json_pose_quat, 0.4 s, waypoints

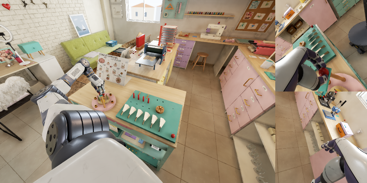R 515 -137 422, 0 0 -100, 96 -29 0, 96, tips 15 -12 123, 21 106 124, 4 106 125, -13 107 122, -28 104 102. L 235 684 204, 1 0 -100, -37 93 -1, 16, tips 15 -31 124, 23 -62 125, 6 -63 125, -10 -43 56, -22 -42 51. Head 51 42. Camera 104 65 719, 47 58 -67, 77 -63 0
{"right": {"position": [0.515, -0.137, 0.422], "rotation": [0.001, 0.805, 0.594, 0.001], "gripper": 0.096, "thumb": [0.015, -0.012, 0.123], "index": [0.021, 0.106, 0.124], "middle": [0.004, 0.106, 0.125], "ring": [-0.013, 0.107, 0.122], "little": [-0.028, 0.104, 0.102]}, "left": {"position": [0.235, 0.684, 0.204], "rotation": [0.004, -0.188, 0.982, -0.003], "gripper": 0.016, "thumb": [0.015, -0.031, 0.124], "index": [0.023, -0.062, 0.125], "middle": [0.006, -0.063, 0.125], "ring": [-0.010, -0.043, 0.056], "little": [-0.022, -0.042, 0.051]}, "head": [0.886, 0.733]}

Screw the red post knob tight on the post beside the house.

{"right": {"position": [0.514, -0.137, 0.423]}, "left": {"rotation": [0.001, -0.177, 0.984, -0.001], "gripper": 0.001, "thumb": [0.016, -0.055, 0.115], "index": [0.022, -0.051, 0.121], "middle": [0.006, -0.051, 0.120]}}
